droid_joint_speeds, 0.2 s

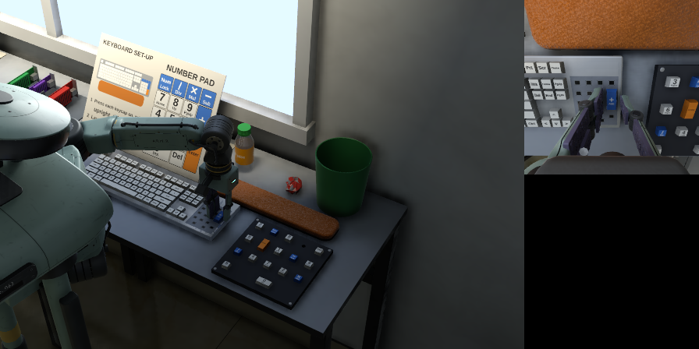R joints -61 91 83 117 -94 -96 -67, 659 18 842, 0 0 -100, 18 -98 0, 28. Torso joints 618. Base. Camera -333 -977 2169, 57 50 -65, 66 -75 1

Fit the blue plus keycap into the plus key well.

[0.01, 0.03, 0.00, -0.01, -0.01, -0.03, -0.01, 0.77, 0.000, 0.000, 0.000, 0.00]
